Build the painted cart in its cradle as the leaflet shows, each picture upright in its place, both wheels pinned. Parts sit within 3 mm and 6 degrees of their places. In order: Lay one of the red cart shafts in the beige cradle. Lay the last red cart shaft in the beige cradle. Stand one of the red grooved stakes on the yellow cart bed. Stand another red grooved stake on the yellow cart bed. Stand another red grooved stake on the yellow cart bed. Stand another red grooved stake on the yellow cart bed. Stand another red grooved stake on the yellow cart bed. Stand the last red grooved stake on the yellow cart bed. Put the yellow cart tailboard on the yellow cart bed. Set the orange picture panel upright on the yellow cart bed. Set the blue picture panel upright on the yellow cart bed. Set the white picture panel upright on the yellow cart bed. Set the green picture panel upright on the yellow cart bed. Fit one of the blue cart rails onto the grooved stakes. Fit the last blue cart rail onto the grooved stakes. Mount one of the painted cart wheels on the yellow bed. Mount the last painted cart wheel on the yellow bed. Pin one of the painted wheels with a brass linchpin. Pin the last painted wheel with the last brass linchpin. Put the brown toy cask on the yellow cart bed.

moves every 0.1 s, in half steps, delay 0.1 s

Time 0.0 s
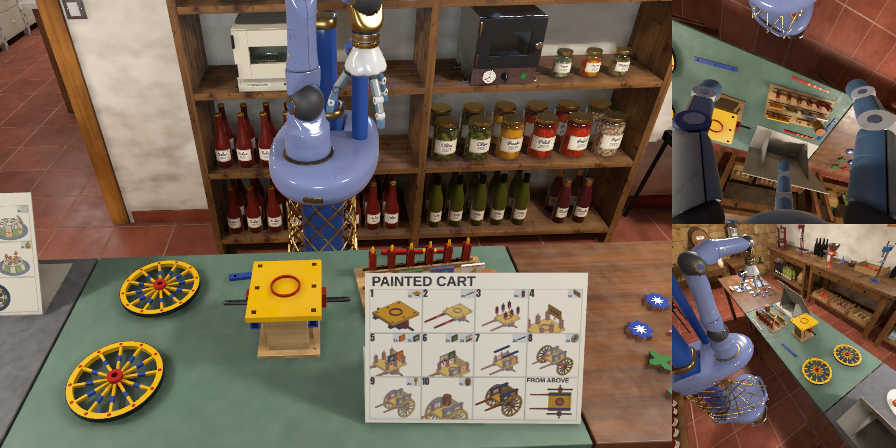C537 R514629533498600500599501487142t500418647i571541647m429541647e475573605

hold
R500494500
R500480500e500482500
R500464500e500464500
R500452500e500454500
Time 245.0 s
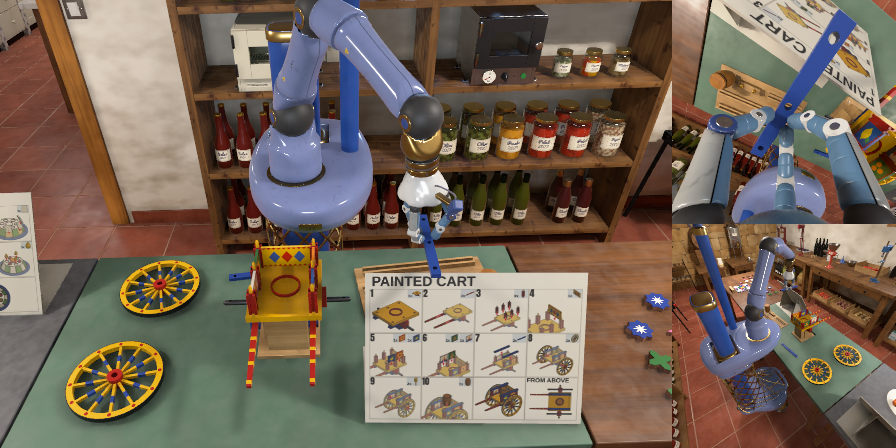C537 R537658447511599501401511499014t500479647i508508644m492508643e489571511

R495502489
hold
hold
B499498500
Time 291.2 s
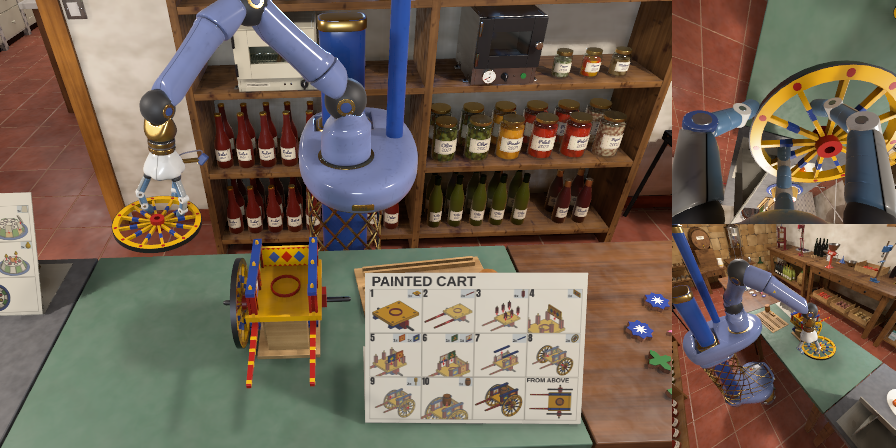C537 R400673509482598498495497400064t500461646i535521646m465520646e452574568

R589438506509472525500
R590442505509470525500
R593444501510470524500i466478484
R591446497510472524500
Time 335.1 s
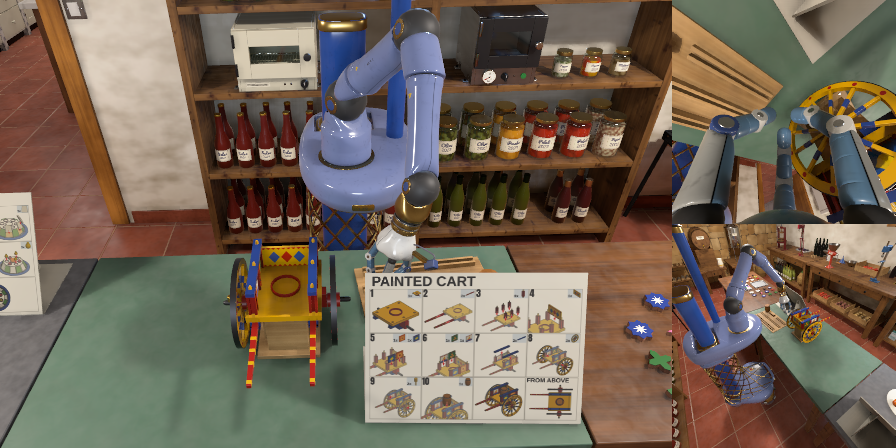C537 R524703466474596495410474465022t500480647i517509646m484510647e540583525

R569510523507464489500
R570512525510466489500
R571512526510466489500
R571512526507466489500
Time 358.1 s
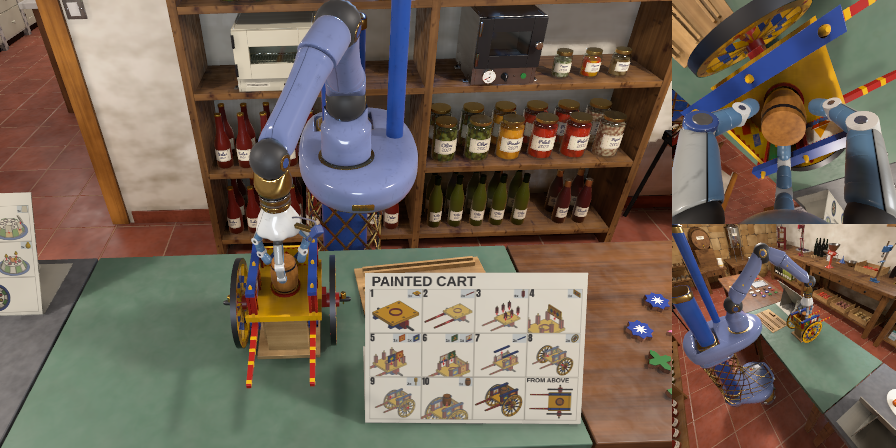C537 R468680456503600500414503449064t500460647i535520647m465520646e499576520

R501428506
R501416509
R499408517
R497406525
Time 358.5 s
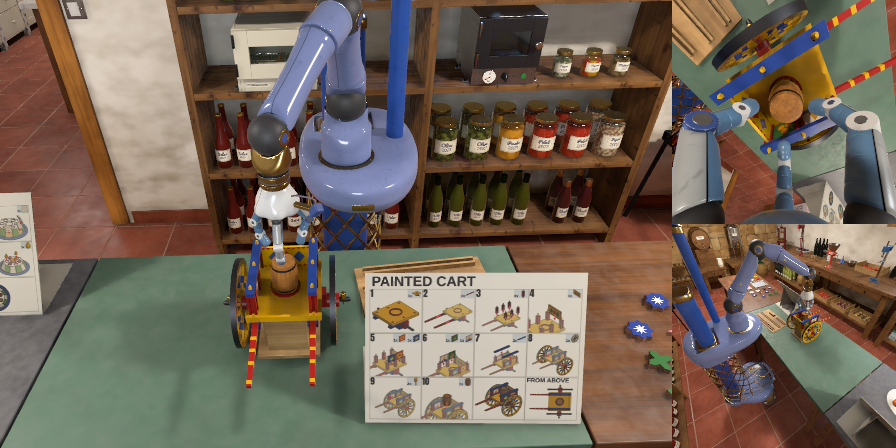C537 R468664458503600500414502449064t500460647i535520647m465520646e500571528

R498416527
R499434524
R500462514
hold
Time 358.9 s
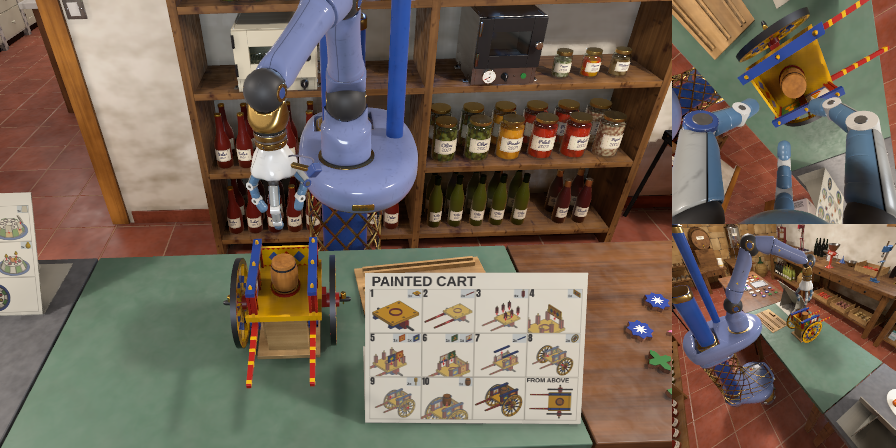C537 R468648463503600500414502449064t500460647i535520647m465520646e500566536

hold
hold
hold
hold
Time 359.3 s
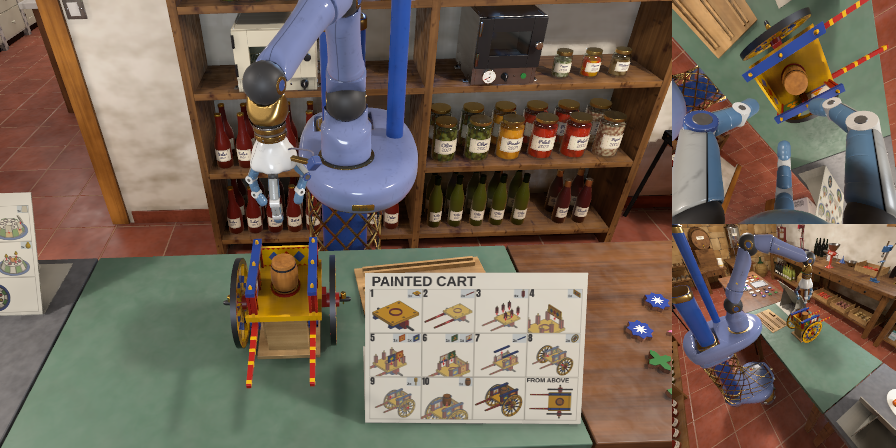C537 R468648463503600500414503449064t500460647i535520647m465520646e500566536

hold
hold
hold
hold
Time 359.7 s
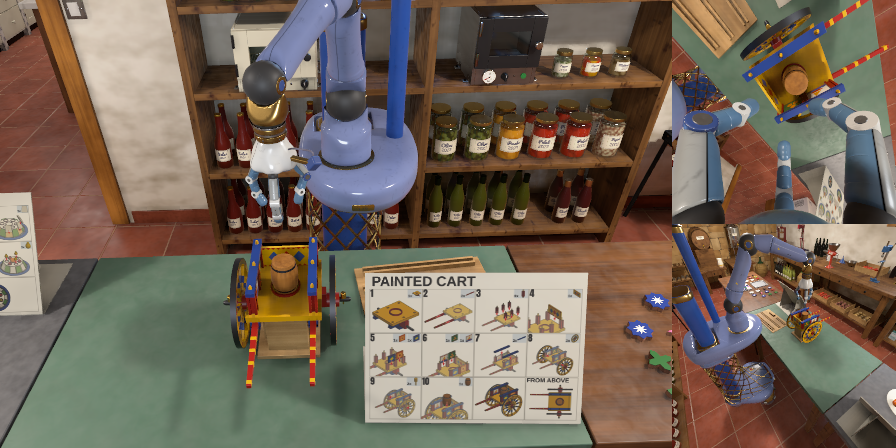C537 R468648463503600500414503449064t500460647i535520647m465520646e500566536

hold
hold
hold
hold
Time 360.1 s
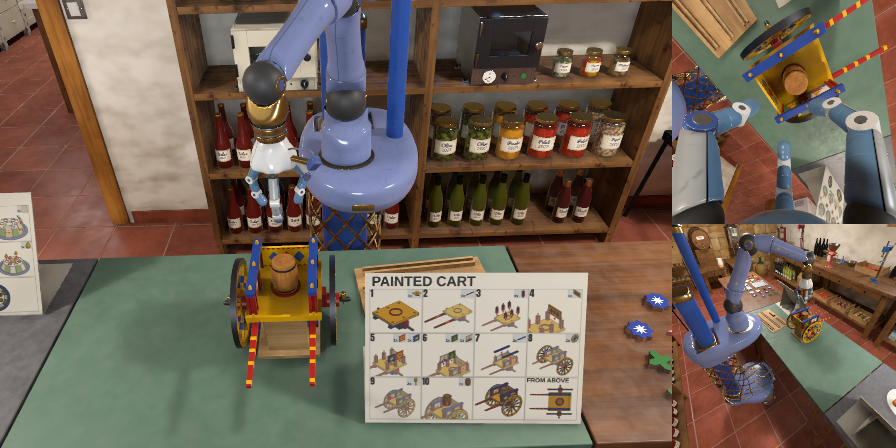C537 R468648463503600500414503449064t500460647i535520647m465520646e500566536

done
